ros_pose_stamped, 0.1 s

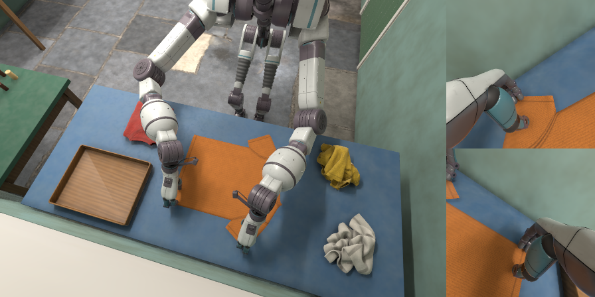R 945 -187 27, 2 0 -100, 100 -1 2, 43, tips 22 26 153, 29 90 154, 6 90 154. L 1032 152 27, 2 1 -100, -100 1 -2, 43, tips 22 -26 154, 30 -90 154, 6 -89 155. Base. Camera 1092 94 1053, -38 -12 -92, -26 96 -2
right_pose: {position: {x: 0.9446, y: -0.1866, z: 0.0268}, orientation: {x: 0.709, y: 0.705, z: 0.006, w: 0.006}}
right_gripper: {position: 0.0434}
right_thumb: {thumb_x: 0.0215, thumb_y: 0.0262, thumb_z: 0.1533}
right_index: {index_x: 0.0294, index_y: 0.0899, index_z: 0.1544}
right_middle: {middle_x: 0.0062, middle_y: 0.0901, middle_z: 0.1544}
left_pose: {position: {x: 1.0319, y: 0.1523, z: 0.0266}, orientation: {x: -0.704, y: 0.710, z: -0.002, w: 0.008}}
left_gripper: {position: 0.0434}
left_thumb: {thumb_x: 0.0216, thumb_y: -0.0259, thumb_z: 0.1535}
left_index: {index_x: 0.0300, index_y: -0.0900, index_z: 0.1545}
left_middle: {middle_x: 0.0062, middle_y: -0.0895, middle_z: 0.1546}
base: {forward: 0.0000, left: 0.0000, turn_left: 0.000}

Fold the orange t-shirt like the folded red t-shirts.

right_pose: {position: {x: 0.9453, y: -0.1868, z: 0.0212}, orientation: {x: 0.709, y: 0.705, z: 0.009, w: 0.008}}
right_thumb: {thumb_x: 0.0216, thumb_y: 0.0263, thumb_z: 0.1533}
right_index: {index_x: 0.0299, index_y: 0.0899, index_z: 0.1545}
left_pose: {position: {x: 1.0321, y: 0.1527, z: 0.0197}, orientation: {x: -0.704, y: 0.710, z: -0.003, w: 0.008}}
left_gripper: {position: 0.0429}
left_thumb: {thumb_x: 0.0216, thumb_y: -0.0260, thumb_z: 0.1535}
left_index: {index_x: 0.0300, index_y: -0.0900, index_z: 0.1546}
left_middle: {middle_x: 0.0062, middle_y: -0.0891, middle_z: 0.1541}
base: {forward: 0.0001, left: 0.0002, turn_left: 0.000}
